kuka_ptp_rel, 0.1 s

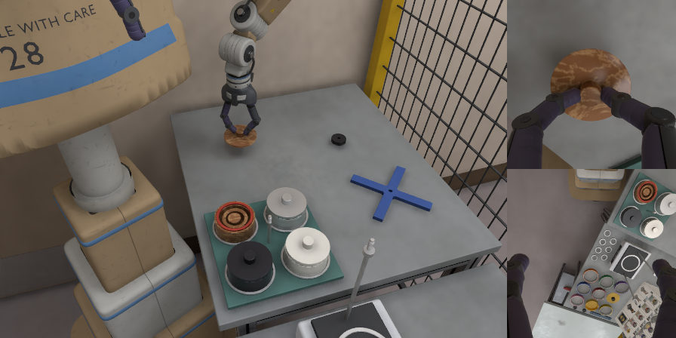R joints 150 -5 -100 82 -84 61 85, 282 -35 572, 0 0 -100, 0 100 0, 126, tips 0 -74 146, 0 74 147. L joints 8 80 -118 128 28 -45 -73, -30 395 77, 0 0 -100, 84 54 0, 18, tips 0 17 145, 0 -18 146. Torso joints 669. Base. Camera 660 -111 740, -57 45 -69, 63 78 -1

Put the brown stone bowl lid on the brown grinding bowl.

L: PTP_REL {A1 2.79, A2 -0.75, A3 1.92, A4 1.73, A5 -6.36, A6 -3.29, A7 4.38}
L: GRIP(2.6)
